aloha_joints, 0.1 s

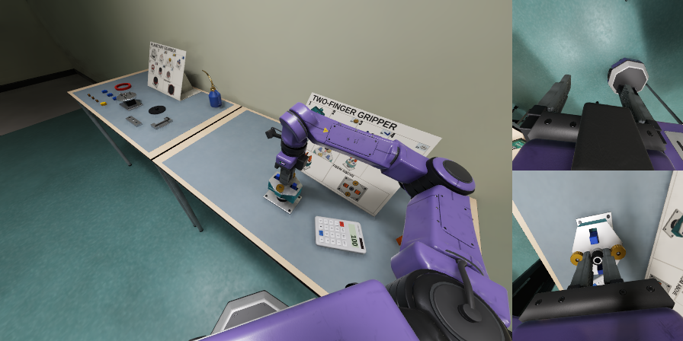R joints 85 57 106 115 48 128 -25, 450 -212 920, 0 0 -100, 60 -80 -1, 21. L joints 163 81 47 96 -2 -164 89, 399 481 1074, 0 0 -100, 0 -100 0, 94. Torso joints 645. Base. Head -15 48. Camera 126 -20 1359, 65 -17 -74, -26 -97 0
[2.841, 1.411, 0.825, 1.684, -0.034, -2.862, 1.559, 1.00, 1.492, 0.994, 1.858, 2.004, 0.829, 2.239, -0.435, 0.22, 0.645, 0.000, 0.000, 0.000, -0.262, 0.838]

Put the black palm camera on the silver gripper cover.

[2.836, 1.408, 0.829, 1.683, -0.037, -2.858, 1.555, 1.00, 1.481, 0.997, 1.856, 2.006, 0.828, 2.226, -0.431, 0.00, 0.645, 0.000, 0.000, 0.000, -0.262, 0.839]
